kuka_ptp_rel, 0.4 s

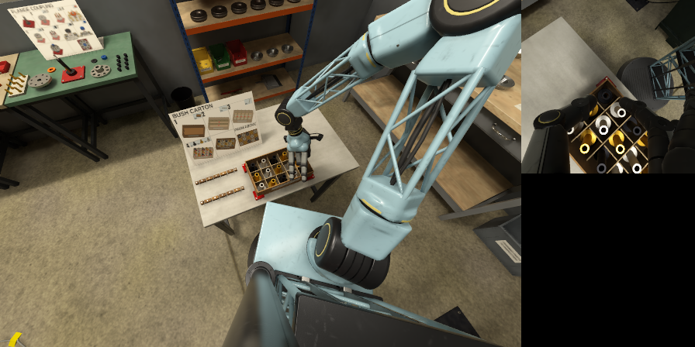R joints 11 38 45 130 -52 61 -96, 459 96 156, -13 -45 -88, -98 18 5, 38, tips 0 -32 176, 30 124 157, 0 30 178, -30 121 160. Torso joints 557. Base. Head 13 65. Camera -1 217 887, 42 9 -90, 22 -98 0

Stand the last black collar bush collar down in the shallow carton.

PTP_REL {A1 1.07, A2 -3.64, A3 2.79, A4 -0.46, A5 3.46, A6 2.06, A7 -3.70}
GRIP(72.1)
SET_thumb({thumb_x 0.0, thumb_y -13.2, thumb_z 0.1})
SET_middle({middle_x 0.0, middle_y 14.1, middle_z 0.1})
